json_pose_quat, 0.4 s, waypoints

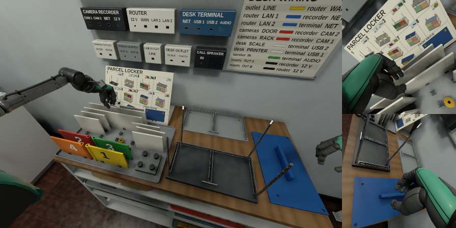R 448 -399 192, 0 0 -100, 50 87 0, 25, tips 15 27 124, 21 67 126, 4 67 125, -12 67 122, -27 70 109. L 545 456 190, -1 0 -100, -100 4 1, 17, tips 15 -32 124, 21 -63 126, 4 -63 125, -12 -63 122, -28 -66 109. Base. Head 15 40. Camera 97 23 614, 72 20 -67, 27 -96 -1
{"right": {"position": [0.448, -0.399, 0.192], "rotation": [0.000, 0.259, 0.966, -0.001], "gripper": 0.025, "thumb": [0.015, 0.027, 0.124], "index": [0.021, 0.067, 0.126], "middle": [0.004, 0.067, 0.125], "ring": [-0.012, 0.067, 0.122], "little": [-0.027, 0.070, 0.109]}, "left": {"position": [0.545, 0.456, 0.190], "rotation": [0.003, 0.693, -0.721, -0.002], "gripper": 0.017, "thumb": [0.015, -0.032, 0.124], "index": [0.021, -0.063, 0.126], "middle": [0.004, -0.063, 0.125], "ring": [-0.012, -0.063, 0.122], "little": [-0.028, -0.066, 0.109]}, "base": [0.000, 0.000, 0.000], "head": [0.269, 0.698]}

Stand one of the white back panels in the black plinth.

{"right": {"position": [0.449, -0.400, 0.192], "gripper": 0.024, "middle": [0.004, 0.067, 0.126], "little": [-0.027, 0.070, 0.110]}, "left": {"position": [0.552, 0.475, 0.152], "rotation": [-0.001, 0.689, -0.724, 0.000], "gripper": 0.018, "thumb": [0.015, -0.031, 0.124], "middle": [0.004, -0.064, 0.125], "little": [-0.028, -0.065, 0.109]}, "base": [0.000, 0.000, -0.001]}
